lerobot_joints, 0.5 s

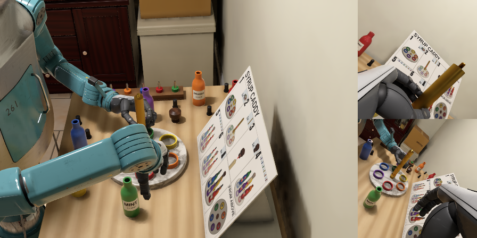R joints 95 41 -77 72 116 -80 -56, 547 -199 263, 0 0 -100, 6 100 0, 60, tips 15 9 124, 21 84 125, 4 84 125. L joints -14 32 -23 125 -46 -12 153, 416 118 141, 48 -87 -5, -88 -48 0, 19, tips 16 -31 124, 21 -65 125, 5 -66 125. Torso joints 325. Base. Camera 789 -874 1026, -20 74 -64, 97 23 -4
{"right_j1.pos": 95.3, "right_j2.pos": 41.2, "right_j3.pos": -77.3, "right_j4.pos": 72.0, "right_j5.pos": 116.2, "right_j6.pos": -80.0, "right_j7.pos": -56.0, "right_grip.pos": 62, "right_thumb_x.pos": 15.3, "right_thumb_y.pos": 9.5, "right_thumb_z.pos": 124.3, "right_index_x.pos": 21.3, "right_index_y.pos": 84.1, "right_index_z.pos": 125.3, "right_middle_x.pos": 3.7, "right_middle_y.pos": 84.1, "right_middle_z.pos": 125.3, "left_j1.pos": -13.6, "left_j2.pos": 31.8, "left_j3.pos": -22.6, "left_j4.pos": 125.5, "left_j5.pos": -45.7, "left_j6.pos": -12.1, "left_j7.pos": 153.0, "left_grip.pos": 20, "left_thumb_x.pos": 15.5, "left_thumb_y.pos": -31.5, "left_thumb_z.pos": 123.6, "left_index_x.pos": 21.2, "left_index_y.pos": -65.2, "left_index_z.pos": 125.3, "left_middle_x.pos": 4.7, "left_middle_y.pos": -66.1, "left_middle_z.pos": 125.1, "t1.pos": 325.1, "forward.pos": 0.0, "left.pos": 0.0, "turn_left.pos": 0.0}

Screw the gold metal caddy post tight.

{"right_j1.pos": 95.3, "right_j2.pos": 41.2, "right_j3.pos": -77.3, "right_j4.pos": 72.1, "right_j5.pos": 116.2, "right_j6.pos": -80.0, "right_j7.pos": -56.0, "right_grip.pos": 62, "right_thumb_x.pos": 15.1, "right_thumb_y.pos": 9.9, "right_thumb_z.pos": 124.3, "right_index_x.pos": 21.2, "right_index_y.pos": 83.5, "right_index_z.pos": 125.3, "right_middle_x.pos": 3.8, "right_middle_y.pos": 83.5, "right_middle_z.pos": 125.3, "left_j1.pos": -13.9, "left_j2.pos": 31.0, "left_j3.pos": -22.2, "left_j4.pos": 124.8, "left_j5.pos": -46.3, "left_j6.pos": -11.2, "left_j7.pos": 152.9, "left_grip.pos": 5, "left_thumb_x.pos": 18.2, "left_thumb_y.pos": -48.3, "left_thumb_z.pos": 117.8, "left_index_x.pos": 20.8, "left_index_y.pos": -53.1, "left_index_z.pos": 121.1, "left_middle_x.pos": 4.2, "left_middle_y.pos": -61.0, "left_middle_z.pos": 122.8, "t1.pos": 325.1, "forward.pos": -0.2, "left.pos": -0.1, "turn_left.pos": 0.0}
